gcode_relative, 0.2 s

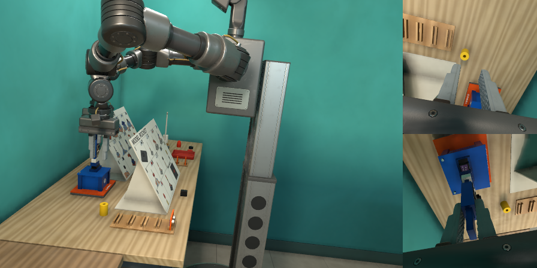R 553 110 209, -1 21 -98, -100 -1 1, 17. L 454 344 229, 0 0 -100, 100 0 0, 28. Base. Camera 120 1257 546, 2 -97 -23, -99 -4 10

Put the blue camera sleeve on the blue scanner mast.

T1 G91 G1 X0.2 Y0.3 Z-5.0 A0.0 B0.0 C0.0 S0.3
